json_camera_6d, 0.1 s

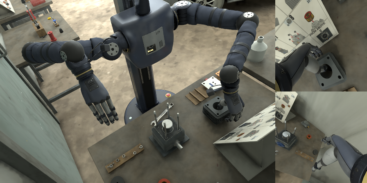R -108 57 732, 16 66 74, 52 58 -63, 96, tips 15 -12 123, 21 106 124, 4 106 125, -13 107 122, -28 104 102. L 399 101 954, -2 41 91, -51 -79 34, 43, tips 15 -18 125, 21 -76 126, 4 -76 126, -13 -77 122, -27 -79 109. Base. Camera 894, -16 -66 -74
{"right": {"position": [-0.108, 0.057, 0.732], "rotation": [0.842, -0.481, 0.244, 0.515, 0.582, -0.629], "gripper": 0.096, "thumb": [0.015, -0.012, 0.123], "index": [0.021, 0.106, 0.124], "middle": [0.004, 0.106, 0.125], "ring": [-0.013, 0.107, 0.122], "little": [-0.028, 0.104, 0.102]}, "left": {"position": [0.399, 0.101, 0.954], "rotation": [-0.860, 0.457, -0.226, -0.509, -0.790, 0.341], "gripper": 0.043, "thumb": [0.015, -0.018, 0.125], "index": [0.021, -0.076, 0.126], "middle": [0.004, -0.076, 0.126], "ring": [-0.013, -0.077, 0.122], "little": [-0.027, -0.079, 0.109]}, "base": [0.000, 0.000, 0.000]}

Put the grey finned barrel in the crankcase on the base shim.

{"right": {"position": [-0.108, 0.057, 0.732], "rotation": [0.842, -0.481, 0.244, 0.515, 0.582, -0.629], "gripper": 0.096, "thumb": [0.015, -0.012, 0.123], "index": [0.021, 0.106, 0.124], "middle": [0.004, 0.106, 0.125], "ring": [-0.013, 0.107, 0.122], "little": [-0.028, 0.104, 0.102]}, "left": {"position": [0.401, 0.105, 0.958], "rotation": [-0.861, 0.456, -0.226, -0.509, -0.790, 0.342], "gripper": 0.044, "thumb": [0.015, -0.017, 0.125], "index": [0.021, -0.076, 0.126], "middle": [0.004, -0.076, 0.126], "ring": [-0.013, -0.077, 0.122], "little": [-0.027, -0.080, 0.109]}, "base": [0.000, 0.000, 0.000]}
